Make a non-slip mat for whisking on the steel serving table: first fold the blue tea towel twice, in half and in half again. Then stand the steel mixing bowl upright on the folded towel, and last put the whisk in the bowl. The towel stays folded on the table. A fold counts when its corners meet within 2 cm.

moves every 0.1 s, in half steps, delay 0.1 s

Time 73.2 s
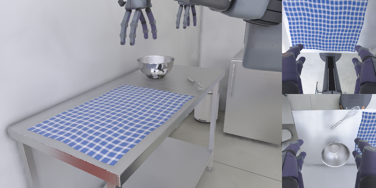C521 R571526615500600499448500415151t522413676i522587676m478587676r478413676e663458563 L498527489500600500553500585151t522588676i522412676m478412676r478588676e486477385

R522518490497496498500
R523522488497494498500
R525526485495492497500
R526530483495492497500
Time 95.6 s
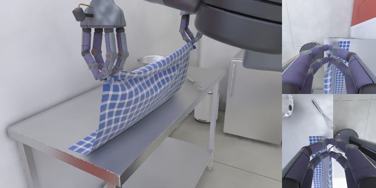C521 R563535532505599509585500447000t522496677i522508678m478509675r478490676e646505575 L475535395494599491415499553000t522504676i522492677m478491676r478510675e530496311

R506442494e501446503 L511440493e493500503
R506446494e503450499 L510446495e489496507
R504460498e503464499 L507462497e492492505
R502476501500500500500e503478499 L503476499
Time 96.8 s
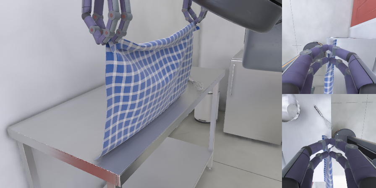C521 R564513530506599509585500447000t522496677i522508678m478509675r478490676e646485575 L479513393494599491415500553000t522504676i522492677m478491676r478510675e528488313

R500478500e502480497 L500480500e502480501
R500480500e502482497 L500478500e502480501
R500480500e500482496 L500478500e502480501
R496480502e499482497 L498480503e498482503
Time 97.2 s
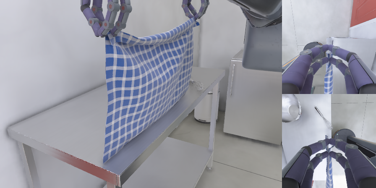C521 R564509530506599509585500447000t522496677i522508678m478509675r478490676e646481574 L479509393494599491415500553000t522504676i522492677m478491676r478510675e529484313

R489486507 L490486508e492488505
R484494511 L484494511e485494510
R481498512 L479498511e484494511
R479498511 L479498511e493482508
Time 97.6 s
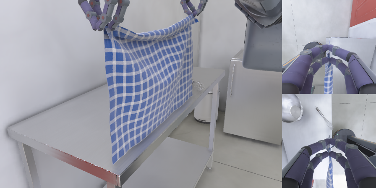C521 R562506532506599509585500447000t522496677i522508678m478509675r478490676e644478574 L476506395495599491415500553000t522504676i522492677m478491676r478510675e526481315

R478498513 L478498513e502460508
R470504519 L470504519e512430512
R460514527 L459512529e513410522
R451522534 L449520534e500422531
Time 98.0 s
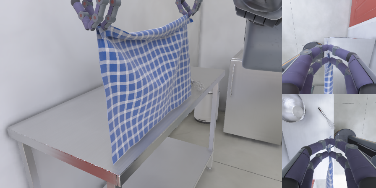C521 R556506535506599509585500447000t522496677i522508678m478509675r478490676e639478574 L470506398495599490415501553000t522504676i522492677m478491676r478510675e527466319

R443526536 L443528536
R442532535 L442532535
R444534531 L444534531
R446536531 L445538530
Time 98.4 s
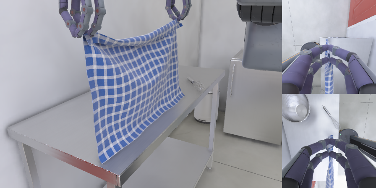C521 R545512542506599509585499447000t522496677i522508678m478509675r478490676e634478575 L460511406495599490415501553000t522504676i522492677m478491676r478510675e524457326

R450542533 L446544531e467492536
R448556536 L445556532e461500537
R443568536 L443568533
R442574535 L441574532
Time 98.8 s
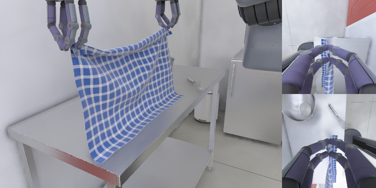C521 R533522550506599509585499447000t522496677i522508678m478509675r478490676e627481575 L448522413495599490415501553000t522504676i522492677m478491676r478510675e516453336

R443574533 L441576532
R444572534e467514496 L442576530
R446574535e465514495 L445574530
R444574534e464518494 L445574530
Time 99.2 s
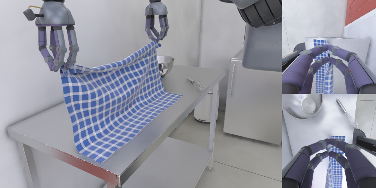C521 R519540559507599509585499447000t522496677i522508678m478509675r478490676e617485574 L433540422496599490415501553000t522504676i522492677m478491676r478510675e504453353

R445574532 L444574531
R445572532 L442572530
R448568532 L446568528
R462550524 L460550520
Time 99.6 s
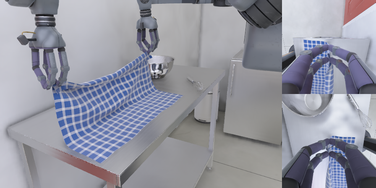C521 R508555565507599509585499447000t522496677i522508678m478509675r478490676e609489572 L423555429496599490415502553000t522504676i522492677m478491676r478510675e497457364

R477532514 L474530508
R490512505 L488510500
L499500497
hold
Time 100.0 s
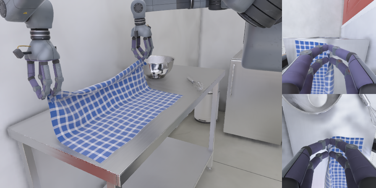C521 R502563569506599509585499447000t522496677i522508678m478509675r478490676e603492571 L417563433495599491415501553000t522504676i522492677m478491676r478510675e493461371

hold
hold
hold
hold
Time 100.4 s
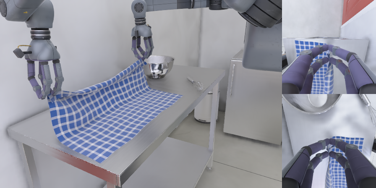C521 R502563569506599509585500447000t522496677i522508678m478509675r478490676e604492571 L417563432495599491415500553000t522504676i522492677m478491676r478510675e493461370

L499498497
hold
L500500500
hold
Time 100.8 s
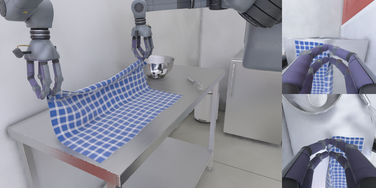C521 R502563569506599509585500447000t522496677i522508678m478509675r478490676e604492571 L416563432494599491415500553000t522504676i522492677m478491676r478510675e493461370

hold
hold
hold
hold
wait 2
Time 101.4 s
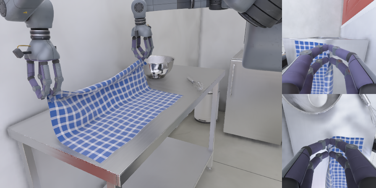C521 R502563569506599509585500447000t522496677i522508678m478509675r478490676e604492571 L416563432494599491415500553000t522504676i522492677m478491676r478510675e493461370

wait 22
R523504486 L517502484
R543510472500502500500 L531508468500502500500
R551518466 L542518462
R550528465 L543528463
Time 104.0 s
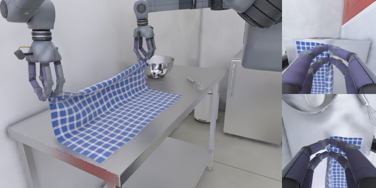C521 R508565565506599509584500447000t522496677i522508678m478509675r478490676e610493573 L420564428494599491416500554000t522504676i522492677m478491676r478510675e496460363

R545540469 L540542466e510514457
R538546476 L534548471e508516463
R530544481 L526544476
R523532486 L520532482
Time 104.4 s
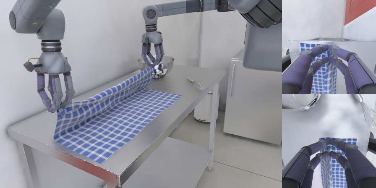C521 R517574558506599509584500446000t522496677i522508678m478509675r478490676e617496575 L429573421494599491416500554000t522504676i522492677m478491676r478510675e498463355

R514516492 L513516489
hold
hold
hold
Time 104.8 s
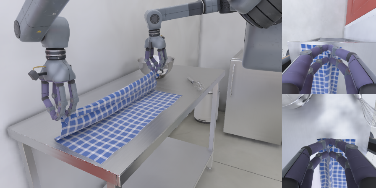C521 R520577557506599509584500447000t522496677i522508678m478509675r478490676e618497575 L431576419494599491416500554000t522504676i522492677m478491676r478510675e498463354

hold
hold
hold
hold
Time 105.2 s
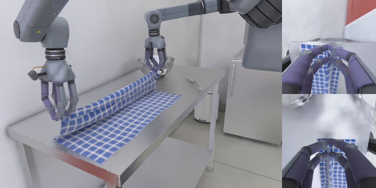C521 R519577557506599509584500446000t522496677i522508678m478509675r478490676e618497575 L431577419494599491416500554000t522504676i522492677m478491676r478510675e498463354

hold
hold
hold
hold
hold
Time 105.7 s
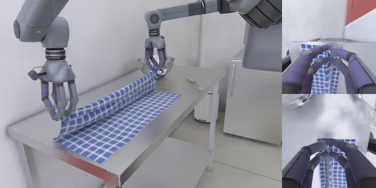C521 R519577557506599509584500446000t522496677i522508678m478509675r478490676e618497575 L431577419494599491416500554000t522504676i522492677m478491676r478510675e498463354

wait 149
R501502498 L519502488
R505506496 L538508476500498500500
R515518490496498495500 L542518474497498493500
R525530485493498489500 L537530478493498489500
